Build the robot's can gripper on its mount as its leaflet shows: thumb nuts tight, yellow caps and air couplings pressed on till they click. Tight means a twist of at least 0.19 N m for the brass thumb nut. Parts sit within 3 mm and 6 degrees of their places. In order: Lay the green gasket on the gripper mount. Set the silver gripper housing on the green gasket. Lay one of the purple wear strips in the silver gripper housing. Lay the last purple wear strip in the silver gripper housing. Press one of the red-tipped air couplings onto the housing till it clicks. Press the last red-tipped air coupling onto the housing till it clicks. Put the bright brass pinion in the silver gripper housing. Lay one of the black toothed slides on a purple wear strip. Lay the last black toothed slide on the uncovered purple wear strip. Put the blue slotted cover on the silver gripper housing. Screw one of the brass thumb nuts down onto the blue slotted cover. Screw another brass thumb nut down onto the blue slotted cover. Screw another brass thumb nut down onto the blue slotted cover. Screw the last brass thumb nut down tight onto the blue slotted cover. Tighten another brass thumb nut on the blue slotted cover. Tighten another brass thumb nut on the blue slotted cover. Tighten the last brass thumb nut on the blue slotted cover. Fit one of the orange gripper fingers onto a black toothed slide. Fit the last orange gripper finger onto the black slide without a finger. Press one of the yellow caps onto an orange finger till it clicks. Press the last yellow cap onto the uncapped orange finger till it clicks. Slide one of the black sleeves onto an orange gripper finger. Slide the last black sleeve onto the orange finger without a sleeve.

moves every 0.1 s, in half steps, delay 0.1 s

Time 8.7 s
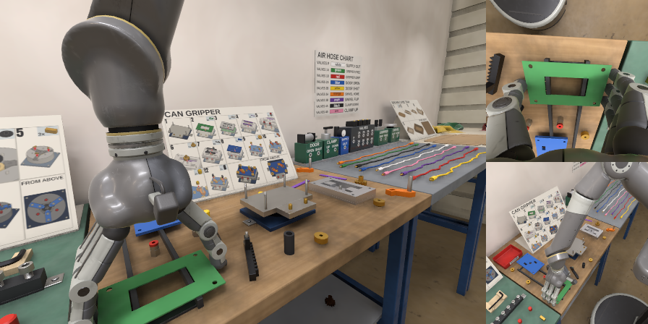C512 R469552314499600500415499447147t500412676i530583678m500583678r470583678e519398313

Rt500513504i500496502m500496502r500496502
Rt500517504i500492502m500492502r500492502
R501500502t500515504i500492502m500492502r500492502
Ri500491502m500491502r500491502
hold
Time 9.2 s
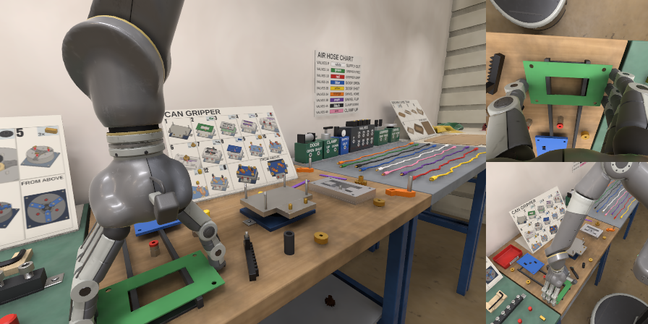C512 R469552314499600500415499447145t500414677i530583679m500583679r470583679e519398313

Ri500492502m500492502
hold
R500500500
R500492500
R502478499
R510460509
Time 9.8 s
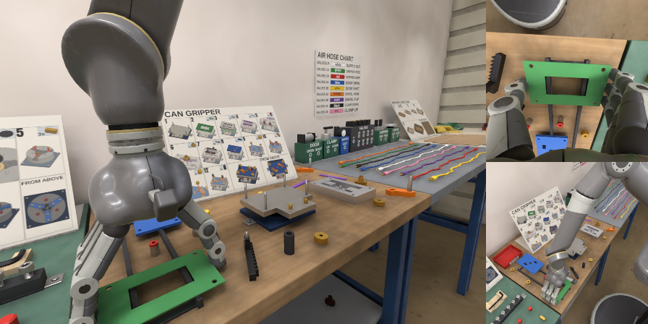C512 R469550314499600500415500447145t500414677i530582679m500583679r470582679e520397313

R523448523
R541444543500502500500
R557446562
R569452575499504498500
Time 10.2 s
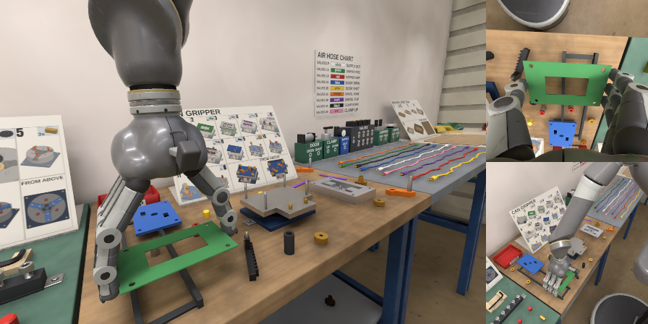C512 R475539321499600501415499447145t500414677i530582679m500583679r470582679e529389314

R578460584
R577468589
R575476588500502500500
R574486590
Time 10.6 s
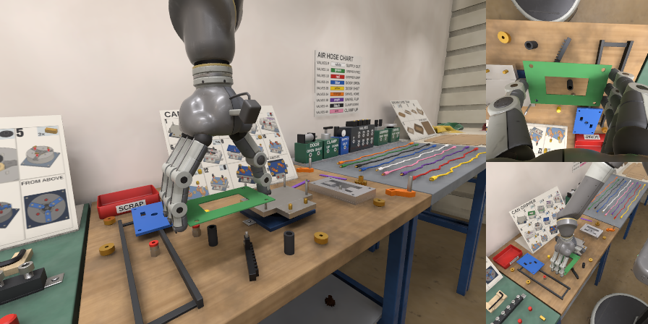C512 R492531339499600501414499449145t500414677i530582679m500583679r470582679e545382320

R574494596500498500500
R572500597
R569502594500498500500
R561506580502498499500
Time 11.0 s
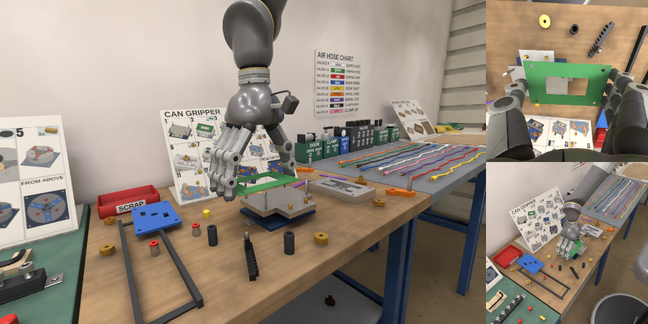C512 R508530360498600500415499448145t500414677i530582679m500582679r470582679e558381327

R550510566502498499500
R533514542
R516516521
R505512507
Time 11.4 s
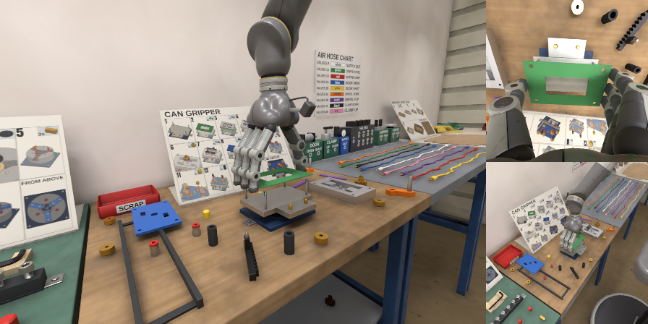C512 R517532372498600500415499447145t500414677i530582679m500582679r470582679e565384334

hold
R500500500
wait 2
R500502500
R498506501
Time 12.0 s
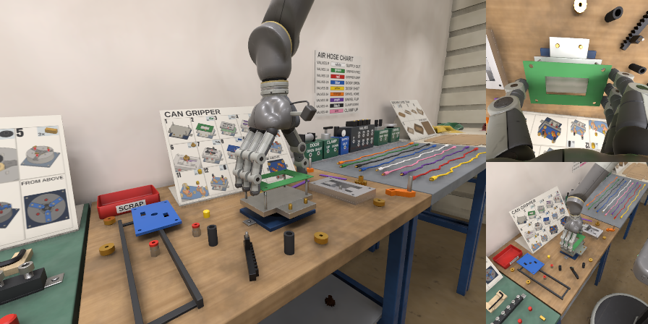C512 R518533373499600501415499447145t500414677i530582679m500582679r470582679e564385335

R498508501
R498510501
R500510500
R502512499
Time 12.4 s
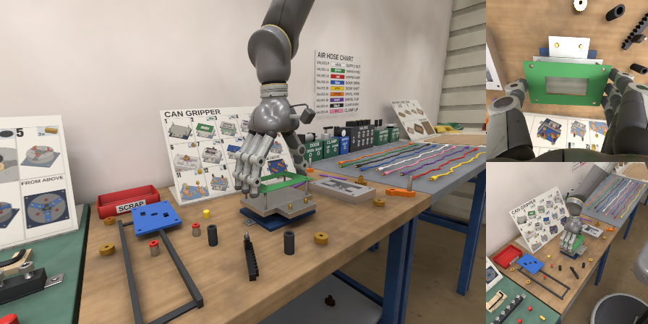C512 R517535373499600501415499447145t500414677i530583679m500583679r470582679e564386336

R502512499
R503512501
R501510502
R500510500502500499500
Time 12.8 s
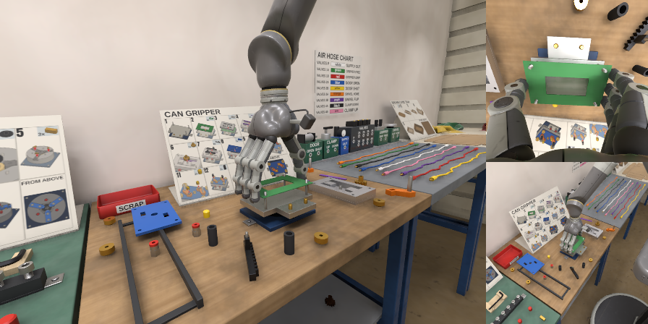C512 R517538373499600501415499447145t500414677i530583679m500583679r470583679e563388337

R500510500
R500510500
R500510500
R500510500
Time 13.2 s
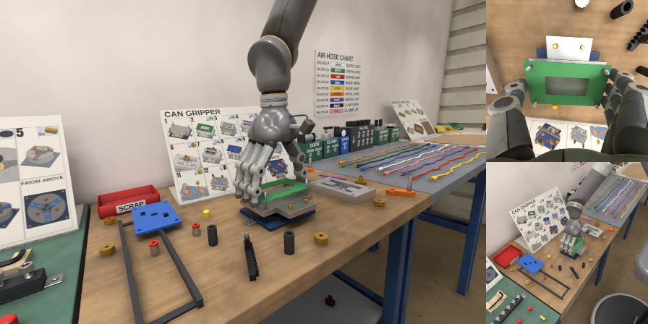C512 R517540373499600501415500447145t500414677i530582679m500583679r470583679e561389338

R500510500
R500510500
R500510500
R500512500
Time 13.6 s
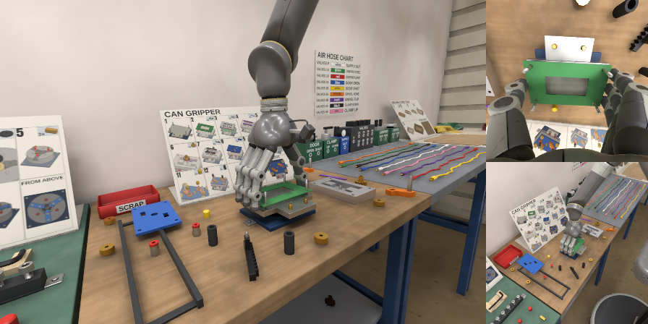C512 R517542373499600501415500447145t500414677i530582679m500583679r470583679e560390339

R500512500
R503510501
R503508501t500513503
R500500500
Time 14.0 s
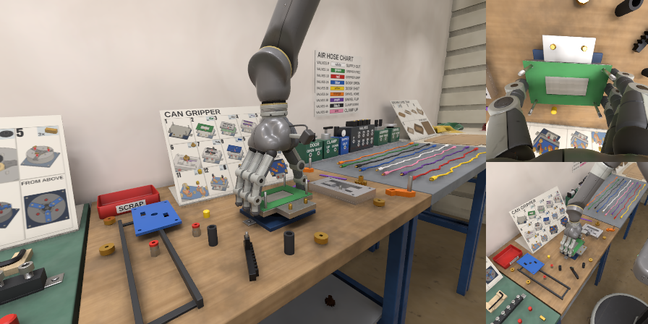C512 R517545373499600501415500447145t500415677i530583679m500583679r470583679e559392340

hold
hold
hold
hold
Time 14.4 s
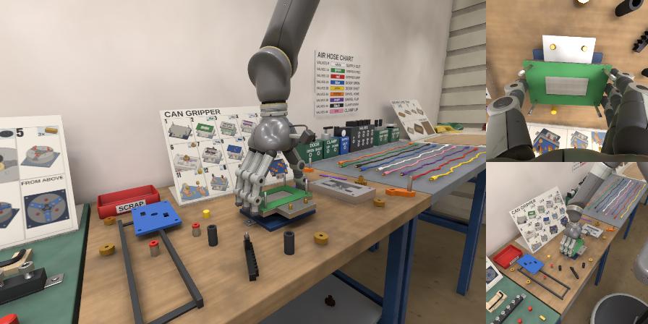C512 R517544373499600501415500447145t500414677i530583679m500583679r470583679e559392340

hold
R503500501t500511503i500494502m500494502r500494502
R503498501t500504501i500498501m500498501r500498501
R500498500t500499500i500501500m500501500r500501500
Rt500498500i500502500m500502500r500501500
Rt500496500i500503500m500503500r500503500
Rt500496500i500504500m500504500r500503500
Rt500496500i500504500m500504500r500504500
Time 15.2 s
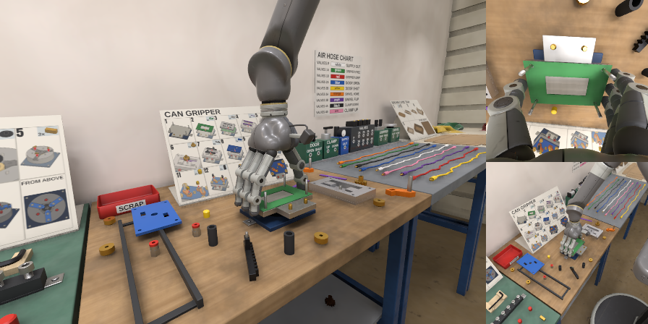C512 R517544373499600501415500447151t500412676i530586679m500586679r470585678e559392339

Rr500503500
Rt500499500
Ri500501500m500501500r500501500
hold
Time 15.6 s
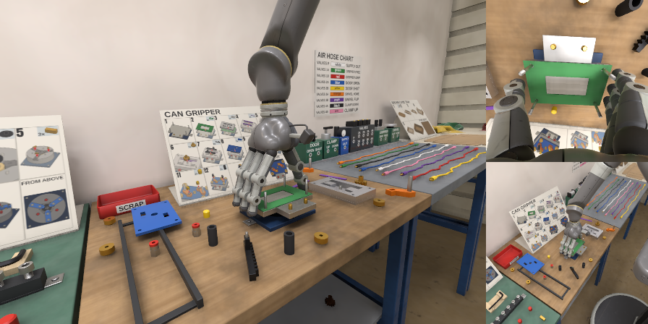C512 R517544373499600501415500447152t500407676i530591678m500591678r470590678e559392339

hold
R500486500
R502470499
R502456499
R505450502
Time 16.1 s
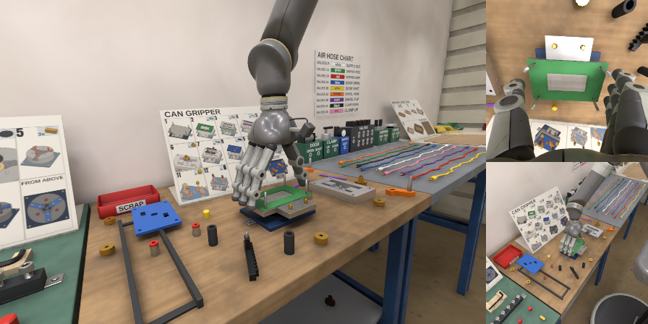C512 R517538373499600502415500447152t500407676i530591678m500591678r470590678e562388337

R517448508498498501500
R535452515
R563462525496500502500
R586476537496498502500
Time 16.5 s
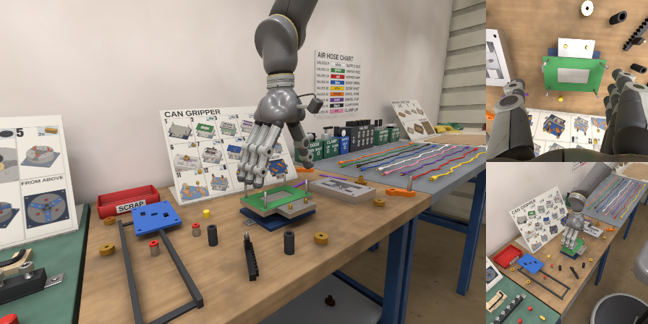C512 R523529375498600501416499446152t500407676i530591678m500591678r470590678e568383333

R600490546
R606502548499498498500
R599514547
R587524545
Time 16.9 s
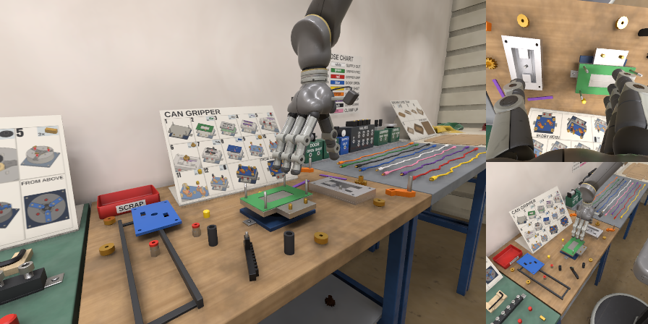C512 R545527385498600500417498444152t500407676i530591678m500591678r470590678e581382334

R577536543499504498500
R569544540
R554546535502506499500
R541542530502506499500
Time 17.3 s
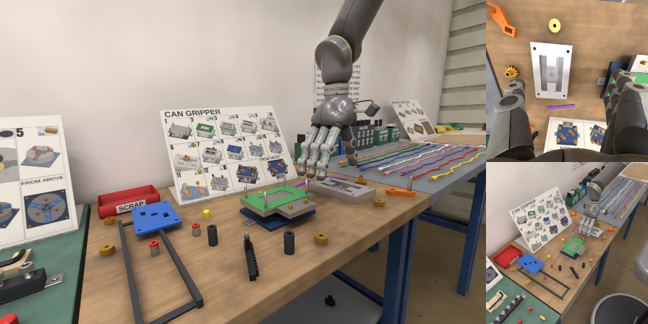C512 R561536394499600499416498446152t500407676i530591678m500591678r470590678e590388340

R528530520502504499500
R522520515
R511508506
R503502501
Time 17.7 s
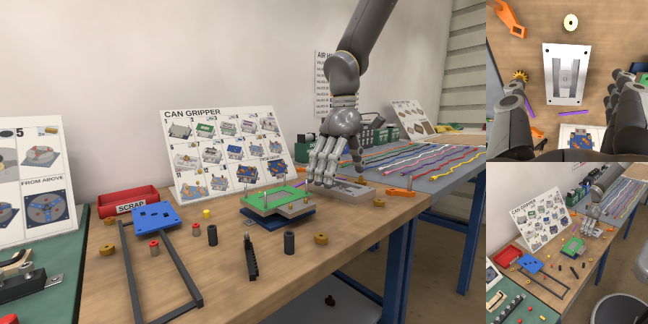C512 R567542398499600500414499449152t500407676i530591678m500591678r470590678e593393345

hold
R500500500
Rt500504500i500496500m500495500r500496500
Rt500512500i500488500m500488500r500488500
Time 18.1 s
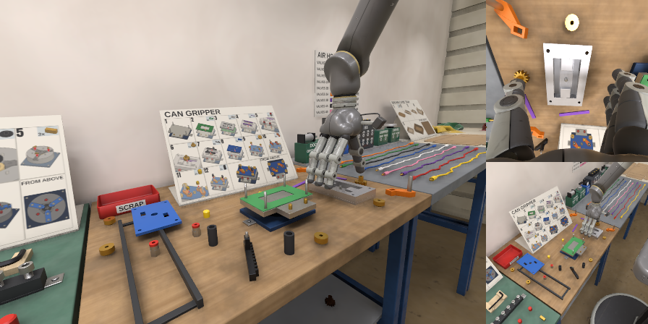C512 R567542399499600500414499449152t500408676i530591678m500591678r470590678e593393345

Rr500489500
Rt500509499i500490499m500490499r500490499
Rt500507499i500490499m500490499r500490499
Rt500506500i500491500m500491500r500496500
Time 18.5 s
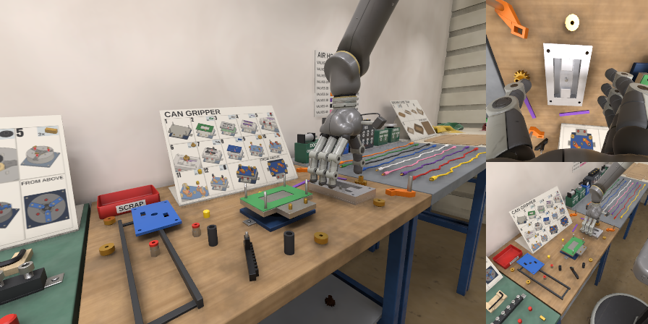C512 R567542399499600500414499449132t500420676i530576678m500576678r470576678e593393345

Rt500506500i500495500m500495500r500495500
Rt500501500i500499500m500499500r500498500
Rt500506502i500494501m500494501r500492501
Rt500502499i500499500m500499500r500498500
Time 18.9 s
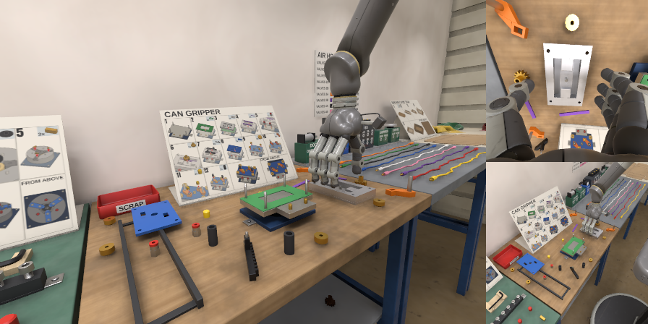C512 R567542399499600500414499449121t500425677i530570678m500570678r470570678e593393345

Rt500504499
Rt500508500i500497500m500497500r500496500
Rt500501500i500501500m500501500r500501500
Rt500499500
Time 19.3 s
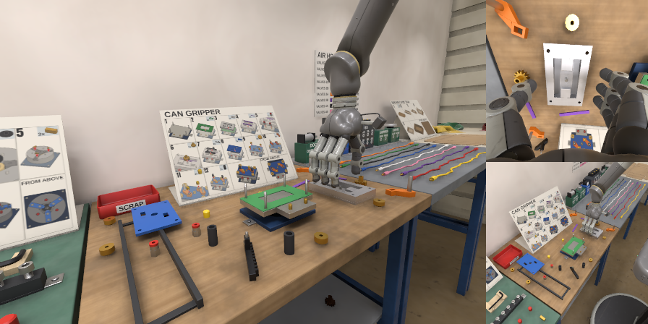C512 R567542399499600500414499449112t500431677i530567678m500567678r470566678e593393345

R500502500t500498499
R500510500
R501520502
R501530502
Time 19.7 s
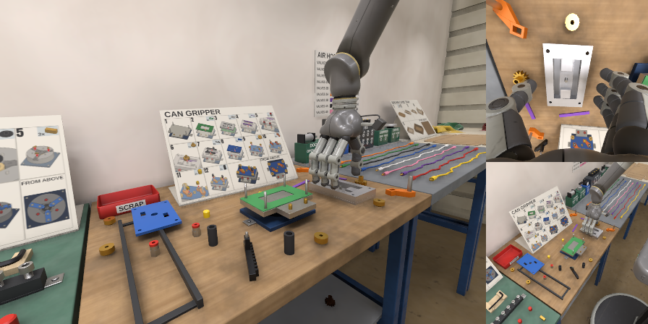C512 R567544399499600500414499449115t500430676i530568679m500568678r470568678e592394346

R501532502
R500526500
R500516500
R500510500
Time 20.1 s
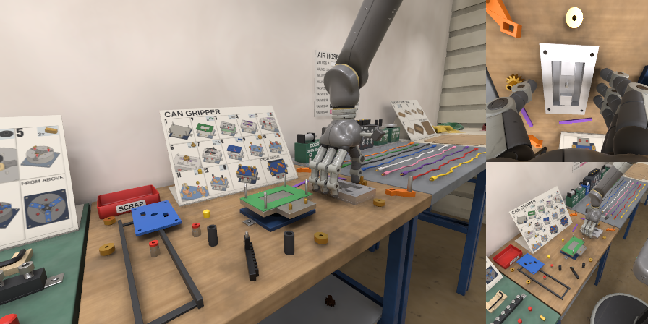C512 R567550399499600500414499449115t500430676i530568678m500568678r470568678e592398349

R500506500
hold
R500500500
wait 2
Rt500506500i500496500m500496500r500496500
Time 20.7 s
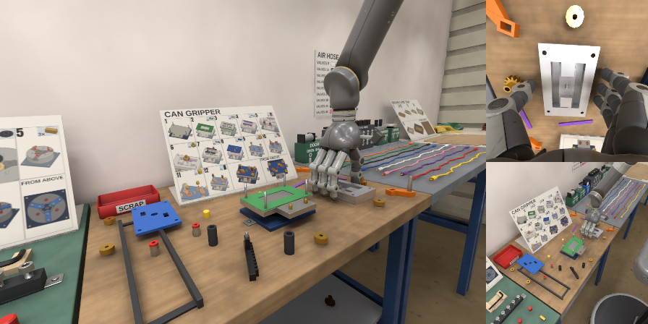C512 R567551399499600500414499449115t500430676i530568678m500568678r470568678e591399350

hold
Rr500496500
Ri500496500m500496500r500496500
Ri500496500m500496500r500496500
Rt500501500i500496500m500496500r500496500
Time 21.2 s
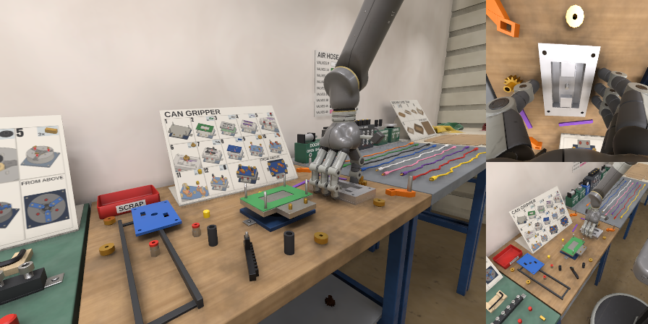C512 R567551399499600500414499449105t500435676i530564678m500563678r470563678e591399350

Rt500503500i500496500m500496500r500496500
Ri500496500m500496500r500496500
Rt500504500i500496500m500496500r500496500
Ri500496500m500496500r500495500
Rt500504500i500496500m500496500r500495500
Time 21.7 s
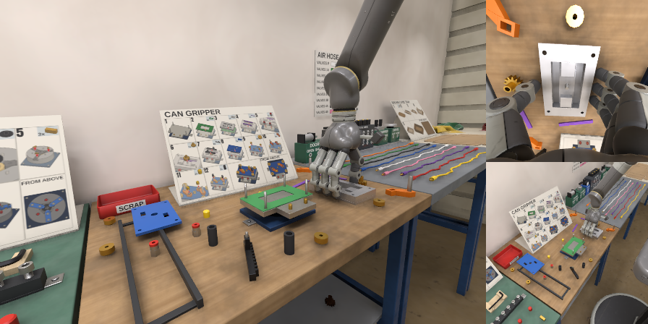C512 R567551399499600500414499449097t500437676i530558678m500558678r470558678e591399350

Rt500504500i500496500m500495500r500495500
Rt500504500i500496500m500495500r500501500
Rt500504500i500495500m500501500r500501500
Rt500499500i500500499m500500499r500499500
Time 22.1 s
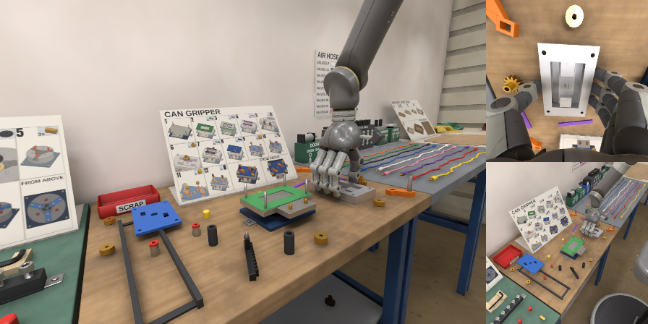C512 R567551399499600500414499449090t500441676i530555678m500554678r470555678e591399350

Rt500509500i500496500m500495500r500494500
Rt500518499i500490499m500489499r500489499
Rt500525497i500486499m500485499r500486499
hold
Rt500526497i500484499m500483499r500484499
hold
hold
Rm500484499
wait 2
R500486500
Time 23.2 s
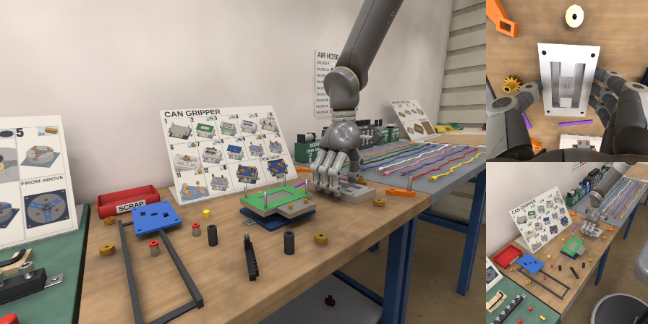C512 R567551399499600500414499449086t500444676i530553678m500553678r470553678e591399350

R497470499499502498500
R486452493500512500500
R471436482500526500500
R448428470500544500500
